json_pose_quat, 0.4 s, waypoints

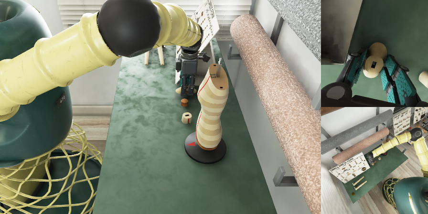R 594 262 40, 0 0 -100, 26 -97 0, 43. Base. Camera 678 -607 698, -16 73 -66, 98 22 1
{"arm": {"position": [0.594, 0.262, 0.040], "rotation": [0.001, -0.992, -0.129, 0.000], "gripper": 0.043}, "base": [0.000, 0.000, 0.000]}

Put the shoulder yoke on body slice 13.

{"arm": {"position": [0.598, 0.230, 0.193], "rotation": [-0.002, -0.981, -0.196, 0.001], "gripper": 0.036}}
